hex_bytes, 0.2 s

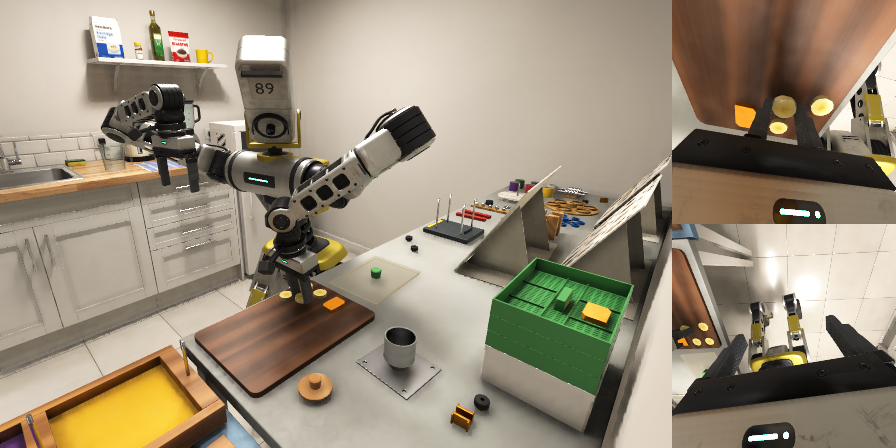R -400 224 896, 0 100 0, -83 0 55, 110. L -78 442 723, 13 98 14, -72 0 69, 31. Base. Camera 486, 0 35 94, 100 0 0

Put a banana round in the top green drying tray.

8008008008008008000007D279972481380286EC4A800800800
